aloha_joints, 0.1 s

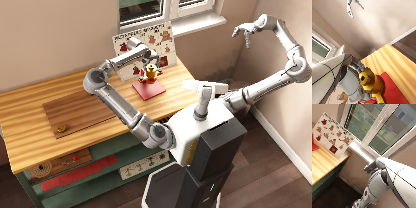R joints 42 147 -51 101 -31 55 155, 385 -544 348, 0 0 -100, 100 0 0, 104, tips 9 -10 133, 25 112 135, 7 113 135, -11 113 131. L joints 109 52 -83 110 121 -48 -12, 557 -28 207, 1 1 -100, -5 100 1, 59, tips 13 -14 134, 26 -89 135, 6 -89 135, -11 -47 60. Torso joints 579. Base. Camera -576 711 1554, 51 -36 -78, -51 -86 6
[1.905, 0.914, -1.447, 1.917, 2.117, -0.841, -0.211, 0.57, 0.013, -0.014, 0.134, 0.026, -0.089, 0.135, 0.006, -0.089, 0.135, -0.011, -0.047, 0.060, 0.728, 2.563, -0.883, 1.768, -0.541, 0.960, 2.698, 1.00, 0.009, -0.010, 0.133, 0.025, 0.112, 0.135, 0.007, 0.113, 0.135, -0.011, 0.113, 0.131, 0.579, 0.000, 0.000, 0.000]

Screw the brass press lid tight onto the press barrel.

[1.763, 0.788, -1.231, 1.674, 2.330, -1.212, -0.789, 0.43, 0.014, -0.039, 0.130, 0.025, -0.075, 0.134, 0.007, -0.075, 0.132, -0.011, -0.046, 0.060, 0.729, 2.564, -0.885, 1.769, -0.541, 0.961, 2.697, 1.00, 0.009, -0.010, 0.133, 0.025, 0.112, 0.135, 0.007, 0.113, 0.135, -0.011, 0.113, 0.131, 0.580, 0.000, 0.000, 0.000]
